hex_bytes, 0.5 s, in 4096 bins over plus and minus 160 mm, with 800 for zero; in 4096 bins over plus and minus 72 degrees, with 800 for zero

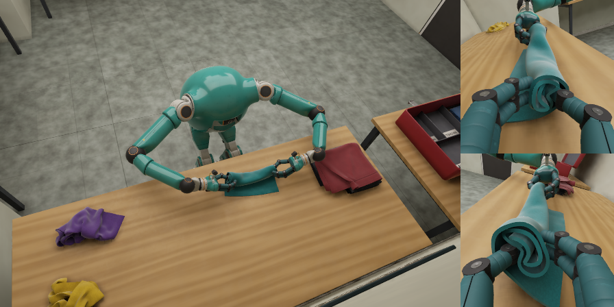R 116 1273 677, 91 31 29, 38 -29 -88, 16, tips 0 -21 146, 12 11 146, -12 11 147. L 332 1274 745, -91 31 -28, -19 29 94, 17, tips 0 22 146, 12 -12 146, -12 -13 147. Base. Camera 2130, 7 83 55, 100 -8 0

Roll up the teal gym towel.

7D68738047FC7FCA1BE5C8008008008008008008008008007D178180E7F37FA5F2E23800800800800800800800800800800800800
